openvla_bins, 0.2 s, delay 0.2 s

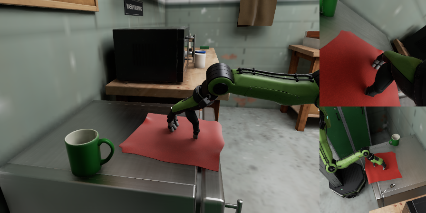R 78 83 701, 7 89 46, -80 -23 56, 70, tips 13 4 124, 21 89 125, 4 89 125, -13 90 122. Camera 354, -2 -93 -37

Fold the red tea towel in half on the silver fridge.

125 133 117 128 117 123 187 128 128 128 128 128 128 128 128 128 128 128 128
